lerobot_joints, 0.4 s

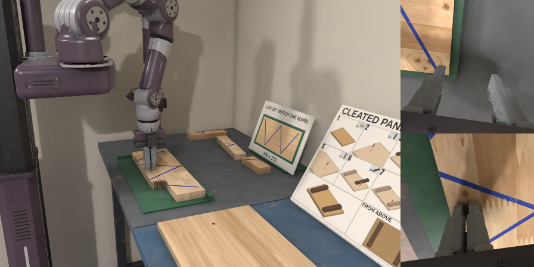R joints -31 55 42 105 0 -22 122, 240 -79 39, 0 0 -100, 100 0 0, 8. L joints -11 27 64 91 1 -1 6, 317 139 101, 0 0 -100, 6 100 0, 58. Torso joints 886. Base. Camera -25 -1182 477, 36 89 -28, 93 -37 0
{"right_j1.pos": -31.5, "right_j2.pos": 54.9, "right_j3.pos": 42.5, "right_j4.pos": 105.1, "right_j5.pos": 0.0, "right_j6.pos": -22.3, "right_j7.pos": 121.6, "right_grip.pos": 9, "left_j1.pos": -11.1, "left_j2.pos": 26.7, "left_j3.pos": 63.6, "left_j4.pos": 90.5, "left_j5.pos": 1.4, "left_j6.pos": -0.8, "left_j7.pos": 6.2, "left_grip.pos": 62, "t1.pos": 886.3, "forward.pos": 0.0, "left.pos": 0.0, "turn_left.pos": 0.0}

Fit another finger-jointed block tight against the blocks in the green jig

{"right_j1.pos": -32.4, "right_j2.pos": 55.2, "right_j3.pos": 42.0, "right_j4.pos": 104.4, "right_j5.pos": -0.6, "right_j6.pos": -21.6, "right_j7.pos": 122.8, "right_grip.pos": 10, "left_j1.pos": -11.0, "left_j2.pos": 26.3, "left_j3.pos": 64.0, "left_j4.pos": 90.2, "left_j5.pos": 0.2, "left_j6.pos": -0.6, "left_j7.pos": 7.2, "left_grip.pos": 62, "t1.pos": 886.0, "forward.pos": 0.1, "left.pos": 0.0, "turn_left.pos": 0.0}
